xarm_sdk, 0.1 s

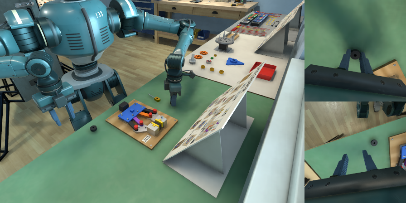R 320 -219 937, 0 0 -100, -16 99 0, 41. L 404 235 838, 0 0 -100, 81 -58 0, 25. Base. Camera 873 -245 1352, -63 48 -61, 62 79 -2
right.set_servo_cartesian([320.4, -219.0, 937.3, 179.8, 0.2, -170.6])
right.set_gripper_position(315)
left.set_servo_cartesian([403.9, 234.6, 838.3, -179.9, -0.1, 54.5])
left.set_gripper_position(196)
base.move(0.0, 0.0, 0.0)

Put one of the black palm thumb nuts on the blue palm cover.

left.set_servo_cartesian([403.9, 234.6, 842.3, -179.9, -0.1, 54.5])
left.set_gripper_position(99)
base.move(-0.1, -0.1, 0.0)
